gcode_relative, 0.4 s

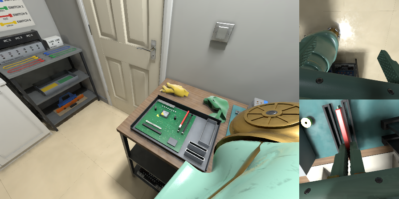R -107 -679 131, 0 -1 -100, -97 -24 1, 6. L 221 520 218, 1 0 -100, 100 0 1, 110. Base. Head -43 43. Camera 124 -57 566, 54 -50 -68, -68 -73 0

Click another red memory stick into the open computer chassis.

T1 G91 G1 X61.5 Y15.5 Z25.5 A0.0 B0.0 C0.0 S0.0
